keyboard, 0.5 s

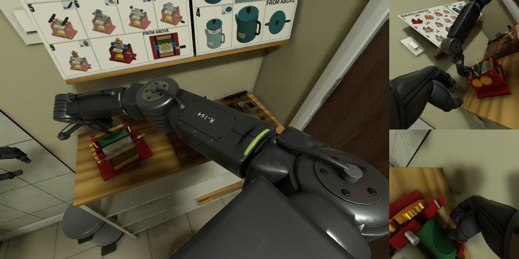R -336 505 420, 42 91 6, -60 22 77, 23, tips 12 22 104, 18 58 106, 3 58 106, -10 58 102, -23 59 92. L -460 408 215, 16 89 42, -33 46 -83, 20, tips 12 -23 104, 18 -56 105, 3 -55 105, -10 -56 102, -23 -58 92. Base. Head -38 50. Camera 607, 0 76 65, 100 0 0

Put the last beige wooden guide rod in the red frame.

R> d6 r34 w5 q2 z5 thumb 0 1 0 ring -1 0 0
